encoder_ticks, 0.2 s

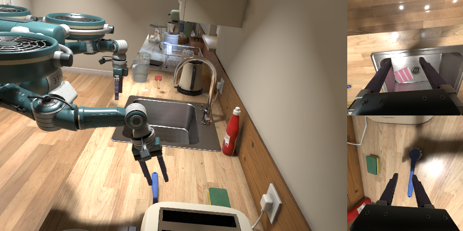R joints 83 29 -73 41 -107 74 96, 539 -274 1027, 34 2 -94, -94 -6 -34, 40. L joints 83 67 -73 112 92 -101 44, 309 278 1062, 0 0 -100, 0 100 0, 80. Torso joints 632. Camera 535 -920 1576, 4 89 -45, 99 1 11
2991,2379,1219,2509,835,2893,3144,40,2994,2813,1222,3319,3091,895,2552,80,632

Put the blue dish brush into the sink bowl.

2994,2380,1221,2513,834,2898,3145,40,2997,2813,1223,3319,3093,893,2552,80,611
